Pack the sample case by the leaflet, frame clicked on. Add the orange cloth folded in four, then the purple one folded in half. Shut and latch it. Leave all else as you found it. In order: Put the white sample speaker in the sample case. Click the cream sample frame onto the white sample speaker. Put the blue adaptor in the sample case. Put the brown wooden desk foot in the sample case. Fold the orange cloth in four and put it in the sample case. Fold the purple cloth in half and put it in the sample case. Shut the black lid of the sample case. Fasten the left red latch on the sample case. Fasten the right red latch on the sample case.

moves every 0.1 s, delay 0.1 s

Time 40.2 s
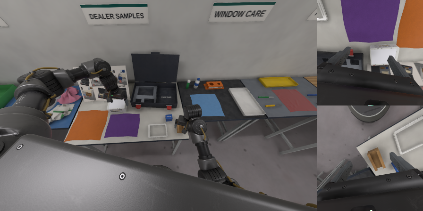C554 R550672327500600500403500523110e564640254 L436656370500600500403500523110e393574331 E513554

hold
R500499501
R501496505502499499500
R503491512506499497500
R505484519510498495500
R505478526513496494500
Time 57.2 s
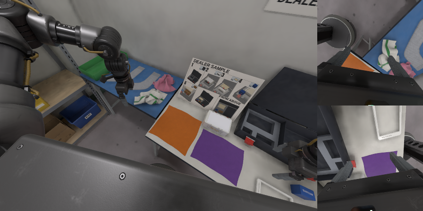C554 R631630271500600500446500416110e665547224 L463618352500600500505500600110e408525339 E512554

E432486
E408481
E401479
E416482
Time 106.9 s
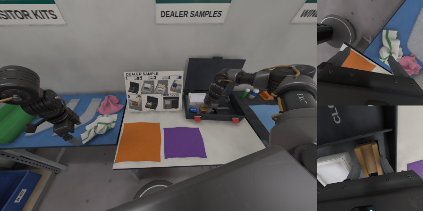C548 R596656381500600502494502400050e623557334 L411618315500600500455500589110e370527276 E483548

hold
R501509499498500500500
R501502499
R501494499
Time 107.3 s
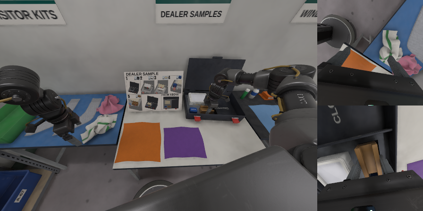C548 R596656381500600503494503400050e623557334 L411618315500600500455500589110e370527276 E483548

R501486499
R500482499
R499487499
hold
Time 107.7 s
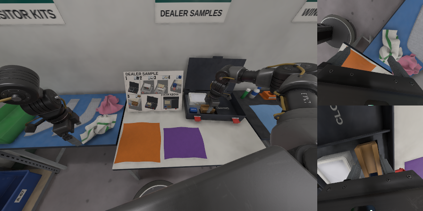C548 R595650380500600501494501400050e624554332 L410618314500600500455500589110e369527276 E483548

R500500500
hold
hold
hold
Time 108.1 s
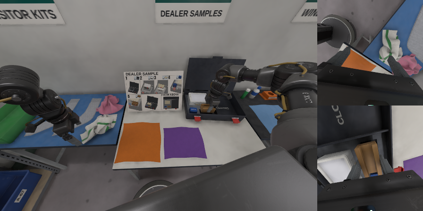C548 R595650380500600501494501400050e624554332 L410618314500600500455500589110e369527275 E483548

hold
hold
R498506498493500503500
R497511495488501506500
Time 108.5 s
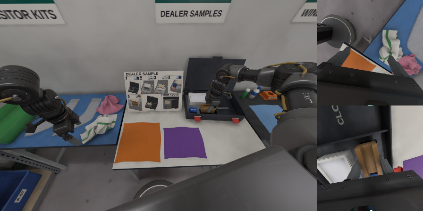C548 R595650380499600500494500400050e623555333 L411618314500600500455500589110e369527276 E483548

R498511497490501506500
R500506500495500503500
R502503502
R504501503
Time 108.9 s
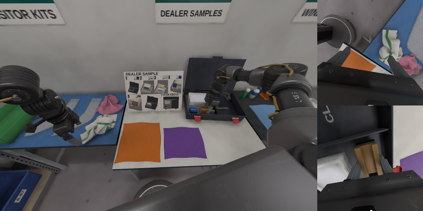C548 R595654379492599487494487401050e618557336 L410618314500600500455500589110e369527275 E483548

R503502502503500499500
R501504500505500497500
R500508500507500495500e507498494
R500511499507500495500
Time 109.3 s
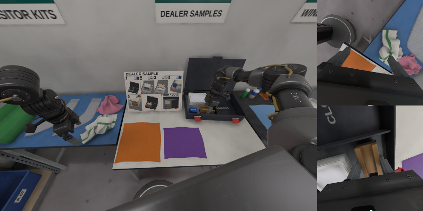C548 R596656379495600492494492401050e620557335 L411618314500600500455500589110e369527276 E483548

R499511499505500497500
R499510499
R499506499
hold
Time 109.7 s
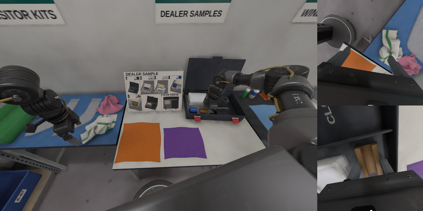C548 R595659379500600499493499400050e621559335 L411618315500600500455500589110e369527276 E483548

hold
R499497499
R499489499
R500482500
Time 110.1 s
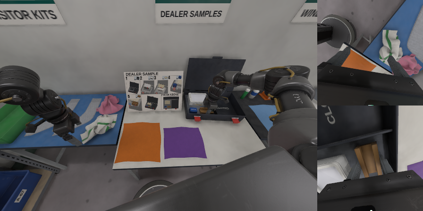C548 R595658379499600498493498400050e621558334 L410618314500600500455500589110e369527275 E483548

R500481499
R500488499
hold
hold
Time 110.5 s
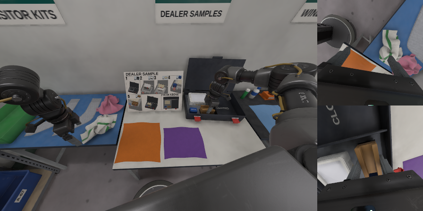C548 R595652379499600498493498400050e623555334 L411618314500600500455500589110e369527276 E483548

hold
hold
hold
hold
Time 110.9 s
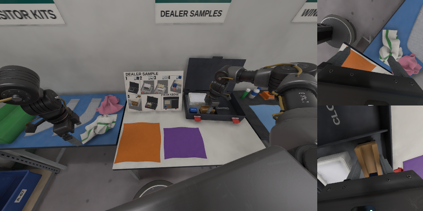C548 R595653379499600498493498400050e623555333 L410618314500600500455500589110e369527276 E483548

hold
R498501501495500503500
R497502502492500506500
R498503502493500505500
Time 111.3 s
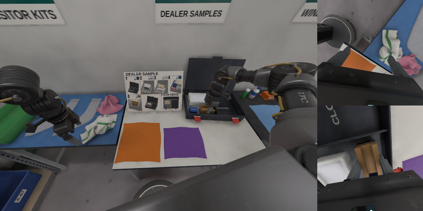C548 R594653379496600493494493400050e620556335 L410618314500600500455500589110e369527276 E483548

R501504502496500503500
R504503503
R505502503
R503504502502500498500
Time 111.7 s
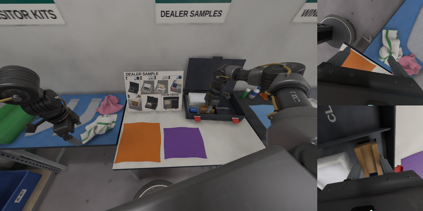C548 R596654380492599488494488401050e618557337 L411618314500600500455500589110e369527276 E483548

R501507500505500497500
R500510499507500496500
R499513498507500497500
R499516497
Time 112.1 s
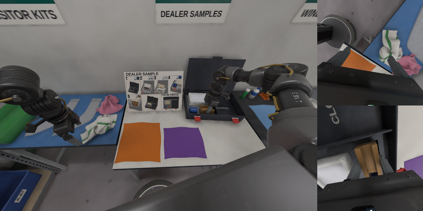C548 R596655381498600497493497400050e622557335 L411618315500600500455500589110e370527276 E483548

R499519497
R499518498498500500460
R500515499498500500490
R500513500498500500490
